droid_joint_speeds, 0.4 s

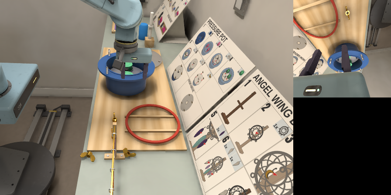R joints 42 37 44 93 -49 72 -100, 576 -124 169, 0 0 -100, -100 0 0, 57. Torso joints 447. Base. Camera 565 -737 549, 11 79 -60, 99 -8 8

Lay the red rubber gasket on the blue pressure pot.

[0.14, 0.22, -0.06, -0.04, -0.11, -0.16, -0.07, 0.21, 0.000, 0.000, 0.000, 0.000]
